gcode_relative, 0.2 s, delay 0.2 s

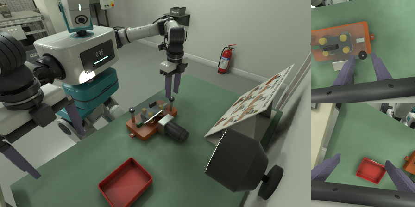R 357 -408 222, 0 0 -100, 0 100 0, 128. L 488 64 141, 0 0 -100, 31 95 0, 46. Base. Camera 692 -508 575, -35 69 -64, 89 45 -1

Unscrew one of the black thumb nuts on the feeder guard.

T2 G91 G1 X0.3 Y-0.5 Z-10.9 A0.0 B0.0 C-4.4 S33.7
